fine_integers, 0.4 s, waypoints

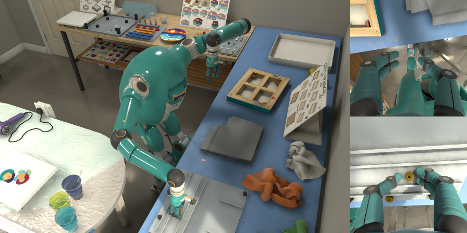R 533 -523 825, 0 0 -100, 20 -98 0, 28, tips 0 -23 145, 12 22 147, -12 22 146. L 293 137 1052, 0 1 -100, -1 -100 -1, 40, tips 0 29 146, 12 -28 147, -12 -28 147. Base. Camera 1012 -1059 2027, -48 57 -67, 80 60 -7
53333,-52317,82524,-31247,-3107,-18,2792,0,-2296,14539,1151,2180,14667,-1152,2234,14648,29337,13746,105219,-31350,112,-70,3985,0,2908,14568,1151,-2787,14661,-1152,-2787,14661,0,0,0

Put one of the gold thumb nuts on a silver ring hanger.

53334,-52317,82324,-31253,-3096,-17,2030,0,-2088,14534,1152,2069,14654,-1151,2124,14642,29382,13718,105231,-31412,-15,-5,4037,0,2904,14573,1151,-2759,14700,-1152,-2759,14700,-41,21,0
